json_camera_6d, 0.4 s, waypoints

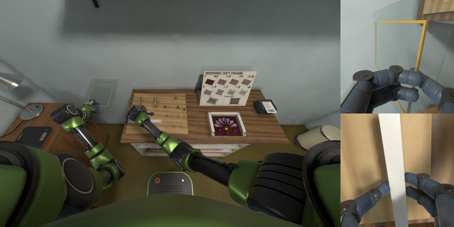R -195 54 870, 0 52 85, -4 85 -52, 17, tips 0 -17 144, 12 17 146, -12 17 146. L -482 -72 741, -1 -59 81, 0 81 59, 0, tips 0 24 145, 12 19 116, -12 19 116. Base. Head 0 57. Camera 1654, 0 -53 -85
{"right": {"position": [-0.195, 0.054, 0.870], "rotation": [0.999, 0.034, -0.016, -0.037, 0.853, -0.520], "gripper": 0.017, "thumb": [0.000, -0.017, 0.144], "index": [0.012, 0.017, 0.146], "middle": [-0.012, 0.017, 0.146]}, "left": {"position": [-0.482, -0.072, 0.741], "rotation": [1.000, -0.002, 0.009, -0.004, 0.807, 0.591], "gripper": 0.000, "thumb": [0.000, 0.024, 0.145], "index": [0.012, 0.019, 0.116], "middle": [-0.012, 0.019, 0.116]}, "base": [0.000, 0.000, 0.000], "head": [-0.002, 1.001]}

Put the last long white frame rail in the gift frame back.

{"right": {"position": [-0.195, 0.039, 0.846], "rotation": [1.000, 0.023, -0.017, -0.029, 0.850, -0.526], "gripper": 0.002, "thumb": [0.000, -0.005, 0.140], "index": [0.012, 0.006, 0.142], "middle": [-0.012, 0.007, 0.143]}, "left": {"position": [-0.483, -0.073, 0.741], "rotation": [1.000, 0.005, 0.004, -0.007, 0.806, 0.592], "gripper": 0.001, "thumb": [0.000, 0.000, 0.135], "index": [0.012, 0.024, 0.114], "middle": [-0.012, 0.024, 0.114]}, "base": [0.000, 0.001, 0.000], "head": [-0.001, 1.001]}
